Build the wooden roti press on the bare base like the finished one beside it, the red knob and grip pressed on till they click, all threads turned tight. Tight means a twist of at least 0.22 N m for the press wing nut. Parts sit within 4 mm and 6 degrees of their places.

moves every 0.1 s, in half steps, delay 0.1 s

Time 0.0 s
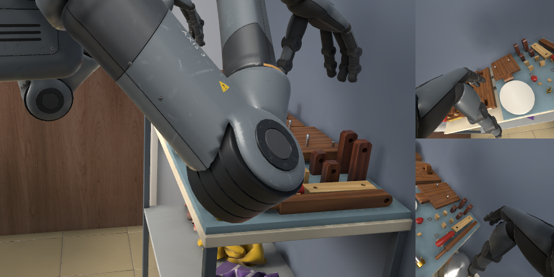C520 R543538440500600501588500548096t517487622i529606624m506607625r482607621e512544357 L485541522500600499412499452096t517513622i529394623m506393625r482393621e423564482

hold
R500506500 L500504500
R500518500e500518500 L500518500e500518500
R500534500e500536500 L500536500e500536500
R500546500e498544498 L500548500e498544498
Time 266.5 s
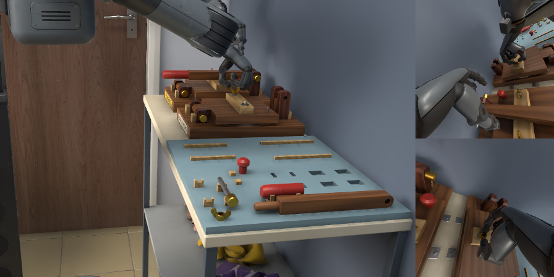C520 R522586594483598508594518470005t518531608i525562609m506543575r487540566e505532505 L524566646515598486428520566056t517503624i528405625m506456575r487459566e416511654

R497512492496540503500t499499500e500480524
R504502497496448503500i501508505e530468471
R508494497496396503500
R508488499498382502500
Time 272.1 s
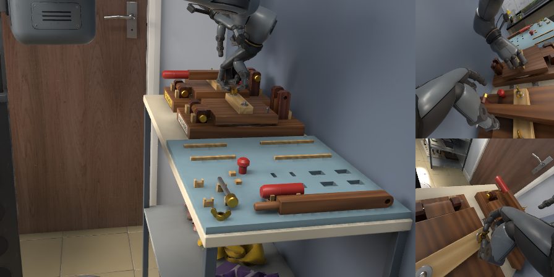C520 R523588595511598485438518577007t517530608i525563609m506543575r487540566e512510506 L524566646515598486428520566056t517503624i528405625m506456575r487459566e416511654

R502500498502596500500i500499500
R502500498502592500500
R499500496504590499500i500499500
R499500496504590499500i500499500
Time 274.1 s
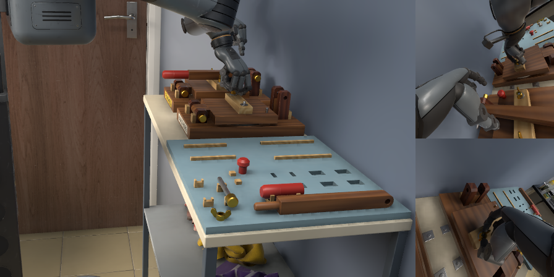C520 R521588593487598512572518433006t518530608i525562609m506543575r487540566e505520516 L524567646515598486428520566056t517503624i528405625m506456575r487459566e416511654

R508482501500390500500e535460442
R506478499498382500500e534452434
R504480501498382500500e528456433
R505486503500382500500e521468440
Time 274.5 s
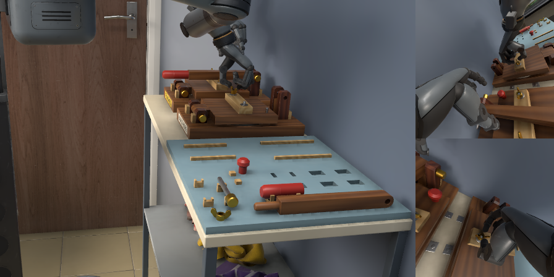C520 R522585593482598499598518506006t518530607i525562609m506543575r487540566e512513504 L524567645515598486428520566056t517503624i528405625m506456575r487459566e416511654

R505492505500380500500e515468443
R503496506500380502500
R503498504500390502500
R503498504500402500500e503466495
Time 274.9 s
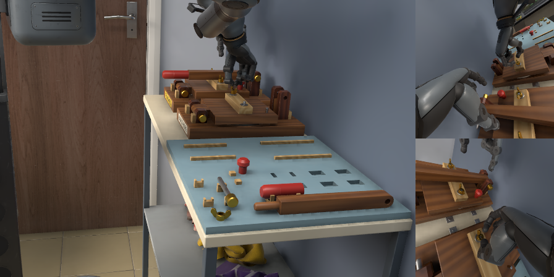C520 R523584593489598485557519580006t518530607i525562609m506543575r487540566e515506494 L524567646515598486428520566056t517503624i528405625m506456575r487459566e416511654

R501498506500408500500
R499498506500410500500
R499498504500412500500
R498498502500410500500
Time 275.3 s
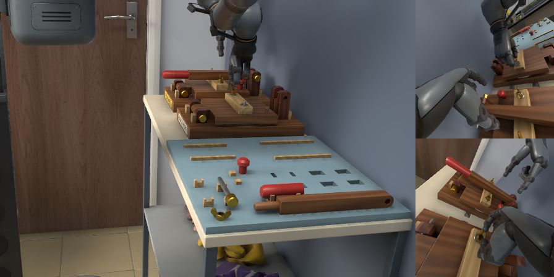C520 R523583594501598482494518598006t518530607i525562609m506543575r487540566e515501495 L524567646515598486428520566056t517503624i528405625m506456575r487459566e416511654

R494500503498404500500
R496502503498400500500
R501508504498392500500
R505516503498400500500
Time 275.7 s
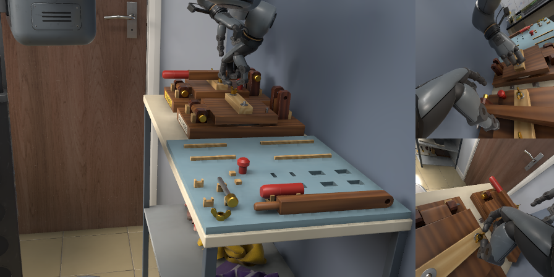C520 R523584595513598487431518570006t518530607i525562609m506543575r487540566e513507503 L524566646515598486428520566056t517503624i528405625m506456575r487459566e416511654

R500522502500480500500
R497524496500566498500i500501500e517496453
R501516492500602498500e525478431
R503504491502604500500e522468438
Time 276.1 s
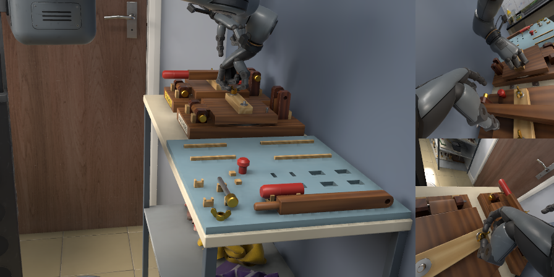C520 R523588595512598486432518571006t518530607i525562609m506543575r487540566e511511507 L524567646515598486428520566056t517503624i528405625m506456575r487459566e416511654

R503500493502600500500e516468451
R502500498502594500500
R500502498502590500500i500499500e503520459
R497502494502594500500e495574456
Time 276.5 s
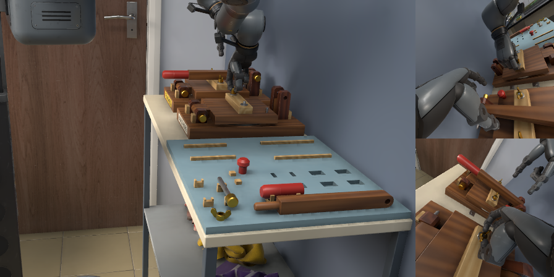C520 R523588594500598481497519598007t517530607i525563609m506543575r487540566e515504497 L524566646515598486428520566056t517503624i528405625m506456575r487459566e416511654

R499502492502604500500e489578469
R499500494502612498500
R497500496501616496500
R495500497502618498500
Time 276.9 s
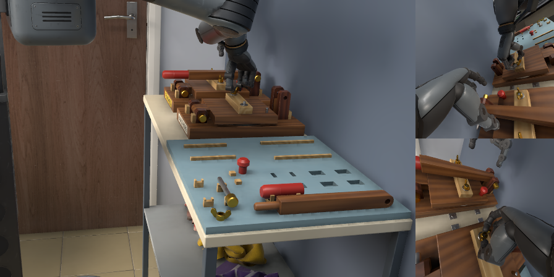C520 R523588593487598487567519572007t517530607i525563609m506543575r487540566e513518491 L524566646515598486428520566056t517503624i528405625m506456575r487459566e416511654

R495500497502620498500t501500501e480532550
R495500497500620498500e478522562
R493498497500618498500e475518569
R492500499500618500500
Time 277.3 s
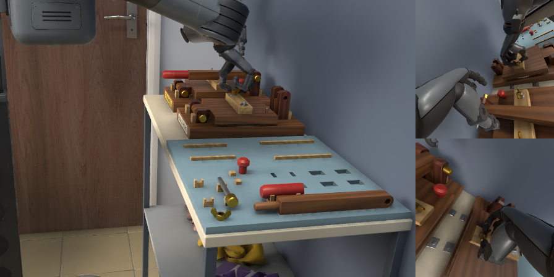C520 R522588593482598502598518493007t517530608i525563609m506543575r487540566e509525501 L524567646515598486428520566056t517503624i528405625m506456575r487459566e416511654

R492500501500616500500
R496496499498548500500
R500492498498452498500
R506486499500396498500t500500499
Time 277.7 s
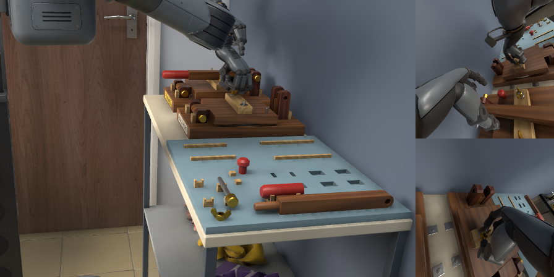C520 R521588594485598510582518446007t518530608i525563609m506543575r487540566e503530513 L524567646515598486428520566056t517503624i528405625m506456575r487459566e416511654

R506482497498382500500
R504482499498382502500e534460432
R503486504498382502500e528458437
R503490506500380502500e522462446
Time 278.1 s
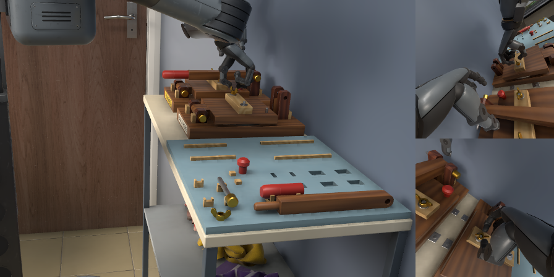C520 R522584593483598495595518527006t518530607i525562609m506543575r487540566e510523499 L524566645515598486428520566056t517503624i528405625m506456575r487459566e416511654

R503496506500380502500e515466457
R503498506500386502500
R501500504500392502500
R501498504502396502500
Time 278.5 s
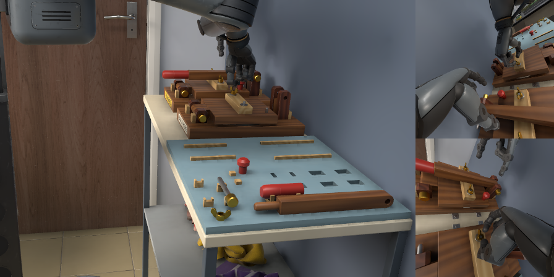C520 R523584593492598483540519590006t518530607i525562609m506543575r487540566e514516491 L524566646515598486428520566056t517503624i528405625m506456575r487459566e416511654

R499498506502398502500
R497498507500400500500
R497498505500400500500
R496498503498398500500
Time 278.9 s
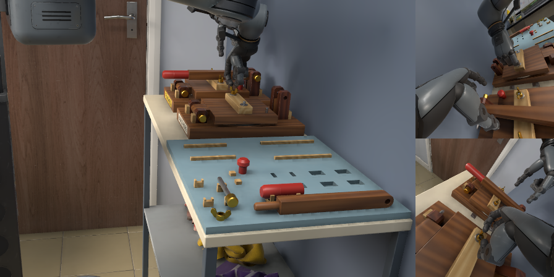C520 R523584594506598483468518593006t518530607i525562609m506543575r487540566e514512494 L524567646515598486428520566056t517503624i528405625m506456575r487459566e416511654

R501504504498390500500
R505514505500388500500e471502594
R501520504500452500500e483506543
R497526496500546498500e511512466
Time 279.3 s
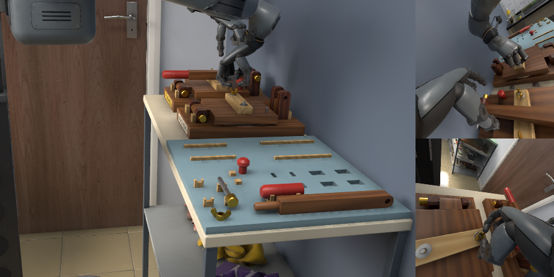C520 R523585596515599492413517546005t518530607i525561607m506543575r487540566e510514510 L524566646515598486428520566056t517503624i528405625m506456575r487459566e416511654

R501524492500598498500i500504503e524502425
R505516491500608500500
R503504495502604500500
R502502498502598500500e511482454
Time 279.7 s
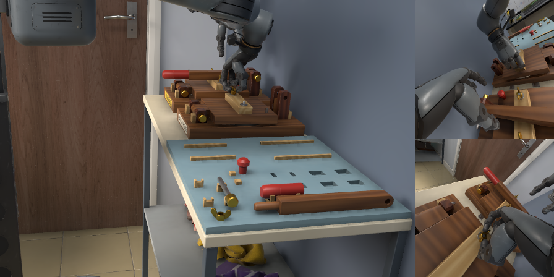C520 R523588594507598483460519590007t517530607i525563609m506543575r487540566e513514500 L525567645515598486428520566056t517503624i528405625m506456575r487459566e416511654

R501500496502594500500
R499500496502594500500i500499500
R499502496504598499500
R499500494502604498500
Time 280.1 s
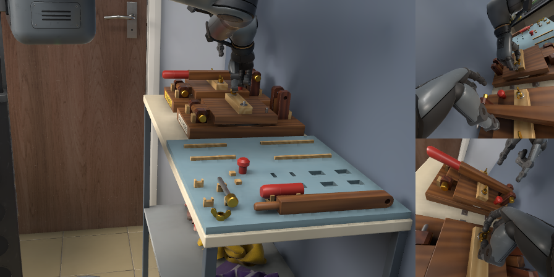C520 R523588594494598482528519594007t517529607i525563609m506543575r487540566e514512492 L524567646515598486428520566056t517503624i528405625m506456575r487459566e416510653

R497500494502612498500t501501501e492530513
R497500496502616500500
R495500497502618500500
R495500497500620500500t501501500e477532558
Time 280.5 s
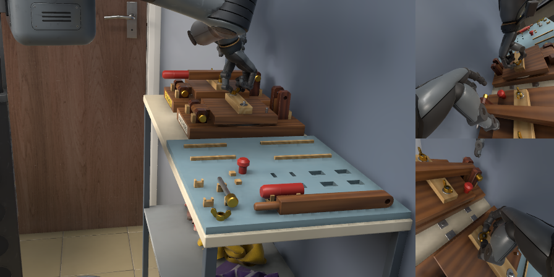C520 R522588593483598493589518542007t517530608i525563609m506543575r487540566e513519494 L524567646515598486428520566056t517503624i528405625m506456575r487459566e416511654

R493502497500620500500
R492502499500620498500
R492500499498620500500i500499499e460528575
R494498499498574500500t501501499
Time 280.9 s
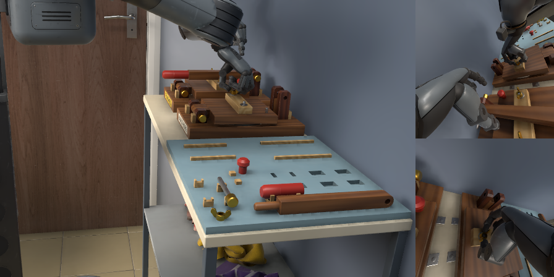C520 R522588593484598509589518457007t517530608i525563609m506543575r487540566e507526507 L524567646515598486428520566056t517503624i528405625m506456575r487459566e416511654

R498494500498482500500
R504488499498410500500
R506482497498384500500i500498500
R504482499498380500500t500499500i500500501
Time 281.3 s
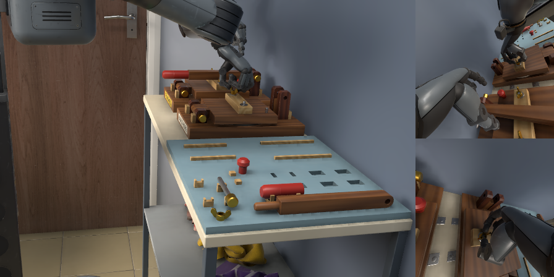C520 R522586593483598504596518477005t518531607i525562608m506543575r487540566e507526508 L524567646515598486428520566056t517503624i528405625m506456575r487459566e416511654

R504484501498380502500t499499500
R503490504498380502500i500501500e523464440
R503496506500380502500e517464453
R503498506500384502500
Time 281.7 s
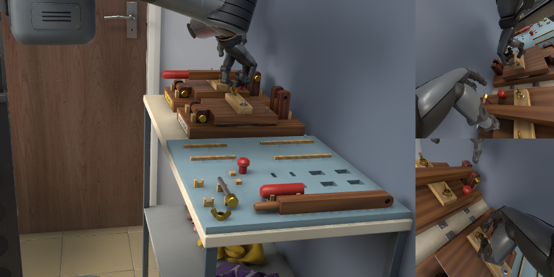C520 R522584593486598488577519560006t517530607i525562609m506543575r487540566e512519494 L524567646515598486428520566056t517503624i528405625m506456575r487459566e416511654

R501498504500390502500
R501498504502396502500
R501500504502398502500
R499500506500400500500
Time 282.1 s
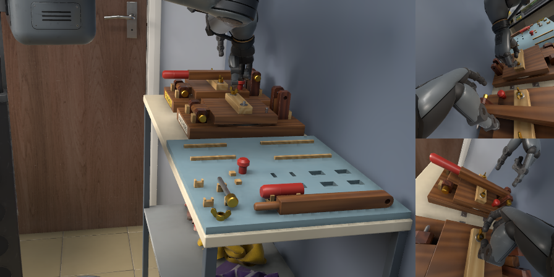C520 R523584594498598482509518598006t517530607i525563609m506543575r487540566e514513491 L524567646515598486428520566056t517503624i528405625m506456575r487459566e416511654

R497498505498400500500
R494498503498398500500
R499502504500394500500
R505510505500386500500e472506590
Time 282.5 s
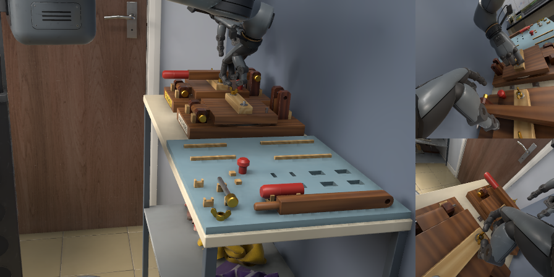C520 R523584595511598486440518578006t517530607i525563609m506543575r487540566e513513499 L524567646515598486428520566056t517503624i528405625m506456575r487459566e416511654

R507514503500404500500e471500586
R504512499498450500500e479504548
Ri500502502e492504515
Ri500503503
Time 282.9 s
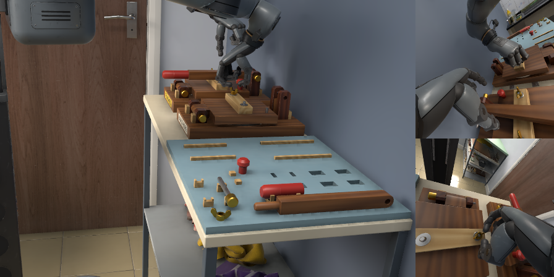C520 R523585596516599494408517535005t517530607i525560607m506543575r487540566e508513514 L524566646515598486428520566056t517503624i528405625m506456575r487459566e416511654

R505508495500500498500
Ri500503503
Ri500503503
R502508498i500503503
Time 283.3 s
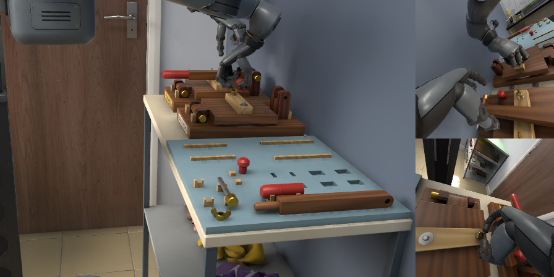C520 R524585595516599494408517535006t517530607i525562609m506543575r487540566e508514515 L524566645515598486428520566056t517503624i528405625m506456575r487459566e416511654

R497512492500498498500
R496516490500514498500i500501501
R499512494500548500500i500499498
R502508498500572500500i500498498
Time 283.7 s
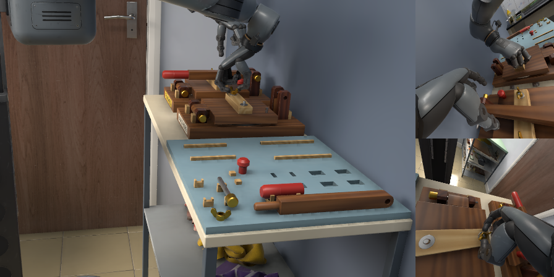C520 R523588594516598492411518542007t517530607i525565611m506543575r487540566e509515512 L524567646515598486428520566056t517503624i528405625m506456575r487459566e416511654

R502504498500580500500e519496442
R500502498502580500500
R500500498502580500500
R500500498502580500500t502501501
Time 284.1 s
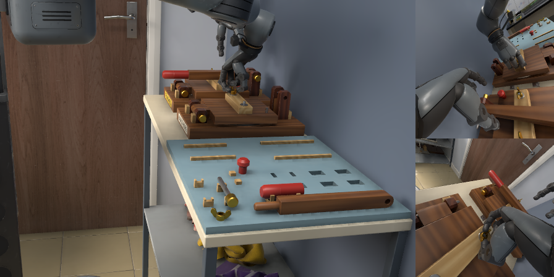C520 R523589594509598484450518585007t516530607i525563609m506543575r487540566e512514501 L524567646515598486428520566056t517503624i528405625m506456575r487459566e416511654

R502500498502580500500
R502500498502578500500e506494473
R500500498502578500500i500499499
R500500498502572500500
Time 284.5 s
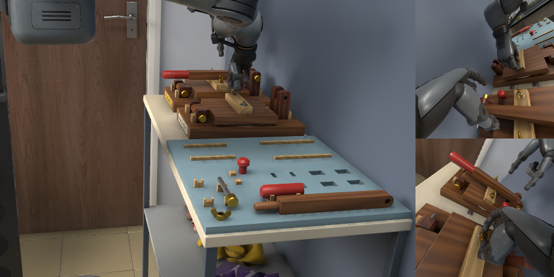C520 R523588593499598482505518598007t517530608i525563609m506543575r487540566e514513493 L524566646515598486428520566056t517503624i528405625m506456575r487459566e416511654

R500500500502560500500
R500500500500548500500t501501499
R498500500500542500500
R498500498500542500500
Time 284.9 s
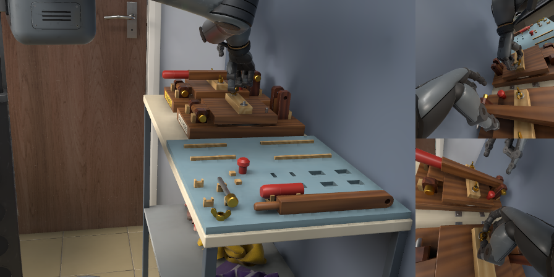C520 R523588593491598484545518587007t517530608i525563609m506543575r487540566e514516491 L524567646515598486428520566056t517503624i528405625m506456575r487459566e416511654

R500500498500542500500e497510507
R500500500500542500500i500499500
R500500500500542500500
R498500498500542500500
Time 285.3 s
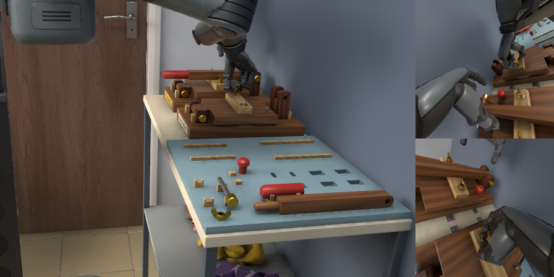C520 R522588593487598488570518569007t517530608i525563609m506543575r487540566e513518492 L524567646515598486428520566056t517503624i528405625m506456575r487459566e416511654

R498500498500542500500
R498500498500542500500e496504515
R500500498500540498500
R500500500500540498500
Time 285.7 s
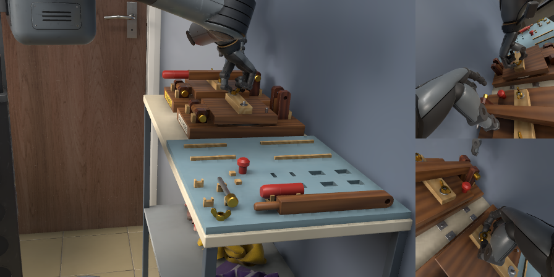C520 R522588593484598493588518544007t517530608i525563609m506543575r487540566e512521495 L524567646515598486428520566056t517503624i528405625m506456575r487459566e416511654

R498500500500542500500
R498500498500542500500
R500500498500542500500
R498500500500542500500t502502499
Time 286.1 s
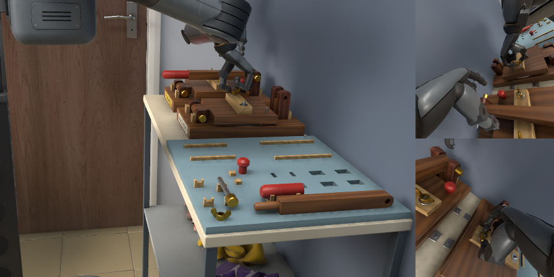C520 R522588593482598498597518515007t517530608i525563609m506543575r487540566e510523499 L524567646515598486428520566056t517503624i528405625m506456575r487459566e416511654

R498500500500542500500
R498500500500542500500e490506526
R498500500500542500500
R497502494500542500500t503502499
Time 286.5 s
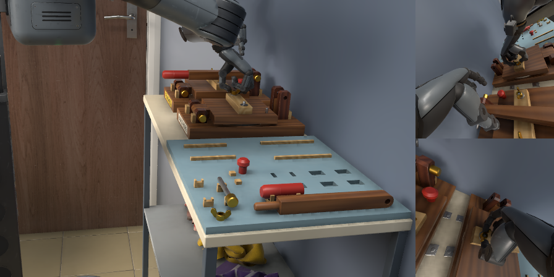C520 R522588593482598504597518484007t516530607i525563609m506543575r487540566e508526504 L524567646515598486428520566056t517503624i528405625m506456575r487459566e416511654

R498508486500542500500t504502499
R497512482498542500500
R492510489498542500500
R491510493498542502500t504502500
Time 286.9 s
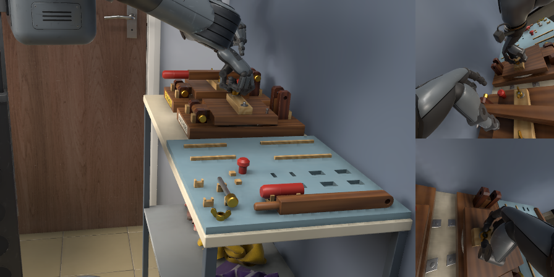C520 R522589592485598509588517455007t517530607i525563608m506543575r487540566e505529508 L524567646515598486428520566056t517503624i528405625m506456575r487459566e416511654

R491510493498542502500i500498501
R491510493498542502500e484508525 L499498496
R489508496498544502500e490494526
R488506500500544502500e495482531 L498498498
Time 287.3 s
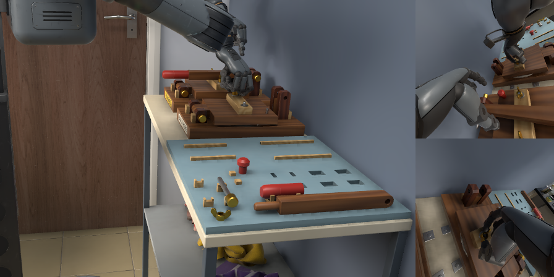C520 R522589593488598513570518431007t515530607i525563608m506543575r487540566e502531513 L525567646515598486428520566056t517503624i528405625m506456575r487459566e416511654

R488506500500544502500t506502500i500498501e497476531
R488504500500536502500e498478523
Rt509502500i500498501e498490514
hold
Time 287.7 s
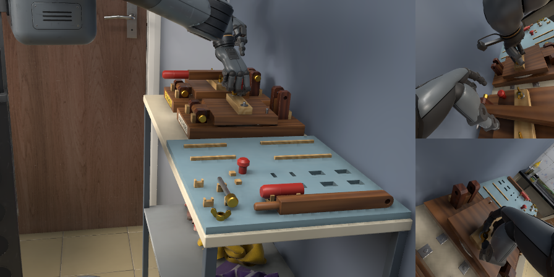C520 R522589593493598516549517415007t514530608i525563609m506543575r487540566e502526518 L525567646515598486428520566056t517503624i528405625m506456575r487459566e416511654

hold
R496502499500472502500t511503499e518476485
R499500496500444500500t511500499i500501501
R502500498502458500500t510495500i500506501
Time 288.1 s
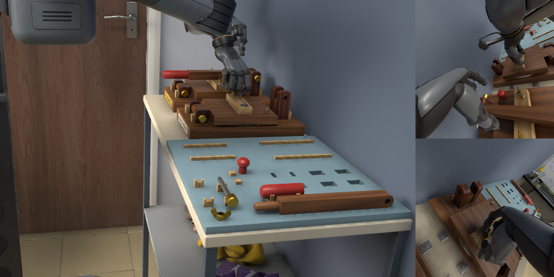C520 R522588593491598515562517423007t517530608i525563609m506543575r487540566e503523518 L524567646515598486428520566056t517503624i528405625m506456575r487459566e416511654

R502498500500486502500t508494499i501507500
Rt505494500i501508500
Rt503496499
Rt498498500i500501499
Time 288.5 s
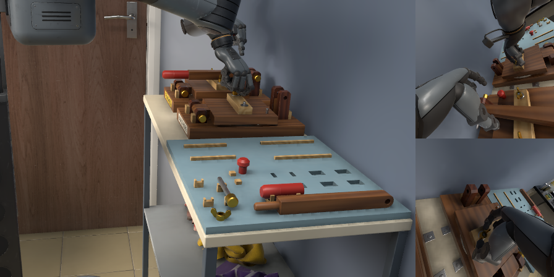C520 R522588593488598514571518432017t525523608i526570610m506543575r487540566e506521514 L524567646515598486428520566056t517503624i528405625m506456575r487459566e416511654

Rt495500500i500499499
Rt493501500i500498499
Rt494502500
Rt496501500i500499500
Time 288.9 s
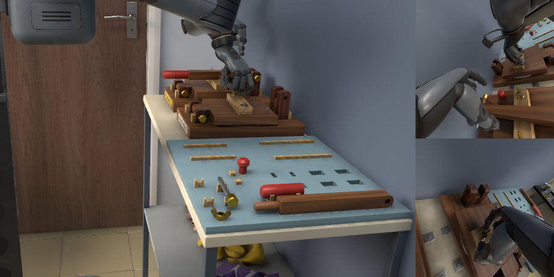C520 R522588593488598514571518432017t520523608i526570609m506543575r487540566e506521514 L524566646515598486428520566056t517503624i528405625m506456575r487459566e416511654

R500498500
R500488500e504488499
R500478498
R500472498
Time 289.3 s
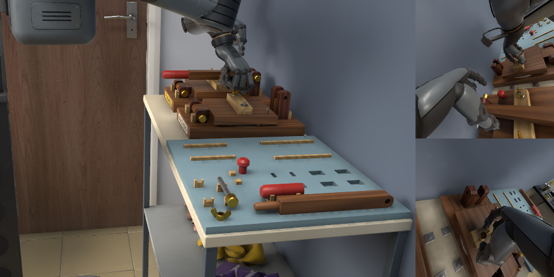C520 R522587593488598514571518432016t517523608i526569609m506543575r487540566e506520514 L524567646515598486428520566056t517503624i528405625m506456575r487459566e416511654

R500474500
R500484502
R500494500
hold
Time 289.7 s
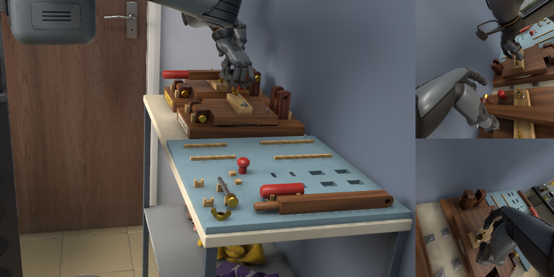C520 R522582593488598514571518432016t517523608i526569609m506543575r487540566e507518514 L524567646515598486428520566056t517503624i528405625m506456575r487459566e416511654

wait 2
R500496500 L500500500
R500486500e502484500 L500502500e502494498
R500476500e500472500 Le504486497
R500470498e500468498 Le505482495
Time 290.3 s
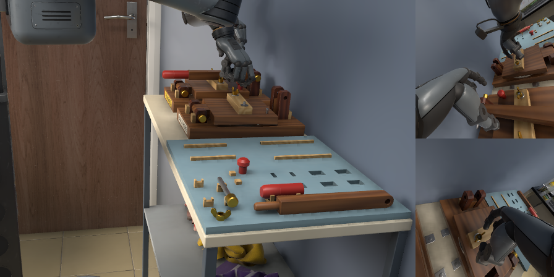C520 R522581593488598514571518432016t517523608i526569609m506543575r487540566e507517514 L524567646515598486428520566056t517503624i528405625m506456575r487459566e416510653

R498468498e500466498 Le505480495
R498466500e500466500 L500500500e505480495
R500468500e500468500 Le505482495
R500474500e500474498 L500498500e503486495
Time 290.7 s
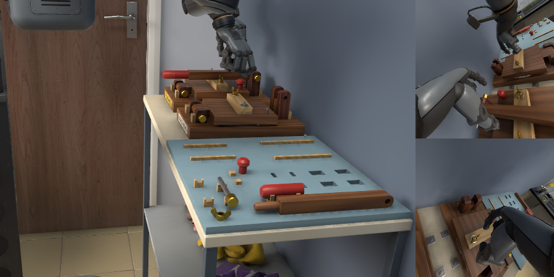C520 R522574593488598514571518432016t517523608i526569609m506543575r487540566e507509514 L524567646515598486428520566056t517503624i528405625m506456575r487459566e417506653

R500484500e500482498 Le502490498
R500492500
hold
hold
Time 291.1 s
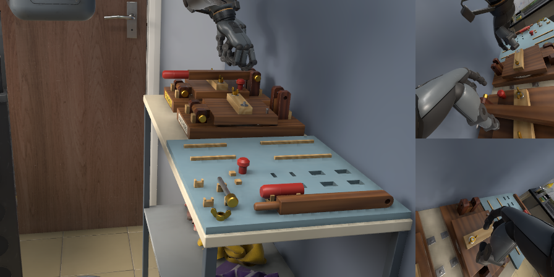C520 R522570593488598514571518432016t517523608i526569609m506543575r487540566e507505514 L524567646515598486428520566056t517503624i528405625m506456575r487459566e418504652

hold
Re495514497
R498500498e487542496
R498502500e477560496 L500500500
